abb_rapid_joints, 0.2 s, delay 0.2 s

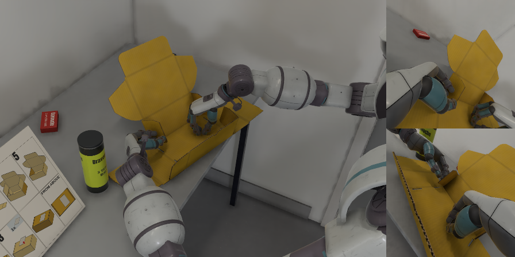R joints 42 50 -25 110 45 -65 13, 679 -298 823, 0 0 -100, 94 34 0, 0, tips 21 49 153, 30 69 154, 6 69 154. L joints 59 20 -45 83 77 -38 45, 773 -138 868, -21 -93 -32, -97 15 19, 18, tips 22 -39 153, 30 -77 154, 6 -77 155. Torso joints 472. Base. Camera 204 752 1810, 33 -69 -65, -88 -47 4
T_ROB_R: MoveAbsJ [41.6,49.5,-24.6,110.5,45.1,-64.9,13.4], vmax, fine, tool0;
T_ROB_R: g_MoveTo 0.3;
T_ROB_R: Set_thumb [21.5,48.8,152.7];
T_ROB_R: Set_index [29.6,69.5,154.2];
T_ROB_R: Set_middle [5.8,69.4,154.0];
T_ROB_L: MoveAbsJ [58.7,19.7,-44.6,83.4,77.0,-37.7,44.5], vmax, fine, tool0;
T_ROB_L: g_MoveTo 17.9;
T_ROB_L: Set_thumb [21.7,-38.7,153.4];
T_ROB_L: Set_index [29.6,-77.2,154.5];
T_ROB_L: Set_middle [5.7,-76.7,154.7];
Set_torso [472.3];
Set_base [0.0,0.0,0.0];

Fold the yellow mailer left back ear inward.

T_ROB_R: MoveAbsJ [41.1,49.4,-24.8,110.1,44.7,-64.2,13.2], vmax, fine, tool0;
T_ROB_R: g_MoveTo 14.0;
T_ROB_R: Set_thumb [22.5,37.3,155.6];
T_ROB_R: Set_index [29.7,72.4,155.2];
T_ROB_R: Set_middle [5.8,69.7,154.1];
T_ROB_L: MoveAbsJ [60.8,18.0,-44.0,78.2,80.7,-40.0,42.2], vmax, fine, tool0;
T_ROB_L: g_MoveTo 0.0;
T_ROB_L: Set_thumb [25.8,-76.0,137.9];
T_ROB_L: Set_index [29.5,-53.2,144.9];
T_ROB_L: Set_middle [6.7,-63.5,149.1];
Set_base [0.0,-0.1,0.0];
